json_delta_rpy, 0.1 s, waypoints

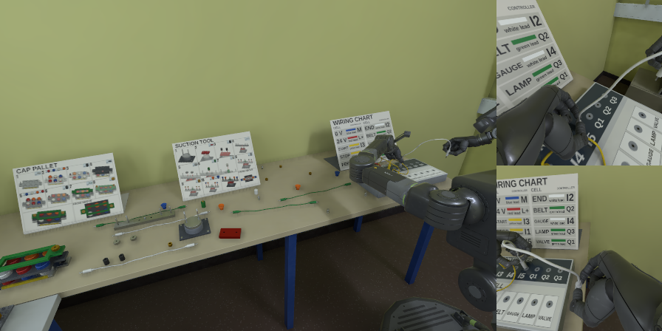R 540 -325 901, 6 64 -77, 100 -9 0, 2, tips 18 34 107, 19 56 108, 7 45 63, -10 43 56, -22 42 51. L 609 -131 856, -30 -51 -81, -86 51 0, 0, tips 17 -35 107, 19 -56 108, 6 -44 74, -10 -41 65, -22 -39 59. Base. Camera -384 889 1496, 88 -15 -46, -20 -98 -6

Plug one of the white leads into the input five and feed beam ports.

{"right": {"position": {"x": -0.3, "y": 0.0, "z": 0.2}, "grip": 0.00, "thumb": {"thumb_x": 0.0, "thumb_y": 3.2, "thumb_z": -1.3}, "index": {"index_x": 1.0, "index_y": -6.1, "index_z": -3.1}, "middle": {"middle_x": 0.0, "middle_y": 0.0, "middle_z": -0.1}, "ring": {"ring_x": -0.1, "ring_y": 0.2, "ring_z": -0.2}, "little": {"little_x": 0.5, "little_y": -0.6, "little_z": 0.1}}, "left": {"position": {"x": 0.1, "y": 0.3, "z": -5.4}, "rotation": {"roll": -0.3, "pitch": -0.7, "yaw": 0.0}, "thumb": {"thumb_x": 0.0, "thumb_y": 0.9, "thumb_z": -0.2}, "index": {"index_x": 0.0, "index_y": 2.6, "index_z": -0.4}, "middle": {"middle_x": 0.0, "middle_y": 0.0, "middle_z": -0.3}, "ring": {"ring_x": 0.0, "ring_y": -0.1, "ring_z": -0.2}, "little": {"little_x": 0.6, "little_y": -0.2, "little_z": -0.7}}, "base": {"forward": 0.0, "left": 0.2, "turn_left": 0.0}}
